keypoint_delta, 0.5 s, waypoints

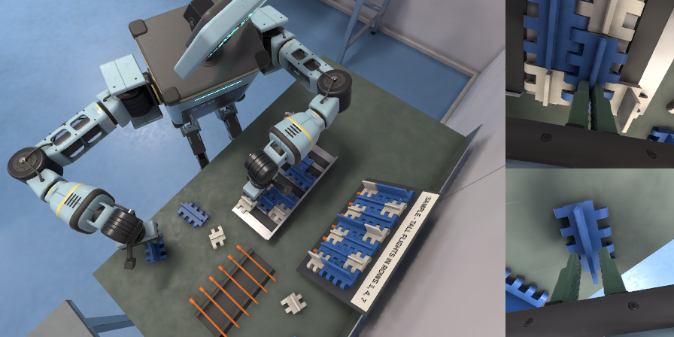R -340 909 175, 0 100 1, -95 0 -32, 24. L 18 886 330, 0 100 0, -66 0 -75, 5. Base. Camera 962, -1 90 43, 100 1 0

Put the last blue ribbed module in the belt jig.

R500508501500500498500500498 L500506500503500504497500496 B500500500
